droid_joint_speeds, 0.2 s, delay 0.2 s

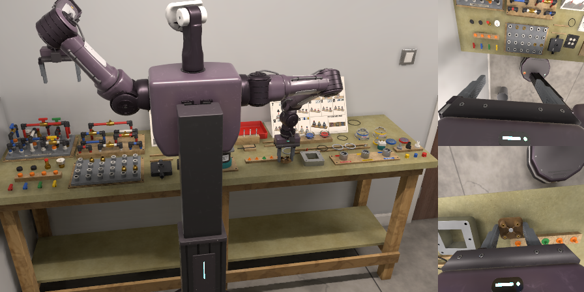R joints 82 79 -118 96 -54 -5 106, 368 -453 36, 0 0 -100, 0 100 0, 50. L joints 16 146 -11 107 -83 54 96, 315 465 497, 0 0 -100, 0 -100 0, 110. Torso joints 859. Base. Camera -1293 133 1064, 86 -14 -49, -16 -99 0

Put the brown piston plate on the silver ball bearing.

[0.30, 0.08, 0.34, 0.50, -0.65, 0.00, -0.24, 0.64, -0.02, 0.00, 0.01, -0.01, 0.00, 0.00, 0.01, 0.00, 0.000, 0.000, 0.000, 0.00]
